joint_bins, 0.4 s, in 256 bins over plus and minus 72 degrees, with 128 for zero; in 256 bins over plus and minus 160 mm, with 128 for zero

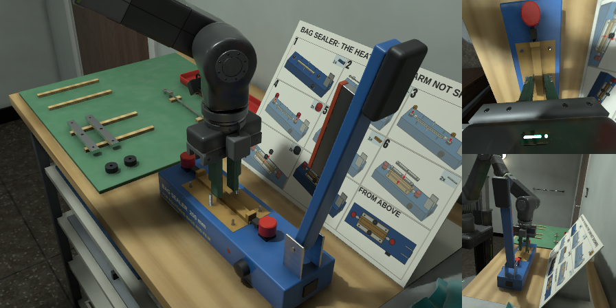R joints -75 48 73 0 58 70, 270 535 83, 0 0 -100, -8 100 0, 21. Torso joints 472. Base. Camera 816 198 571, -70 45 -55, 53 85 1

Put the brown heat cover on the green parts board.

128 128 128 129 127 127 49 128 128 128 128
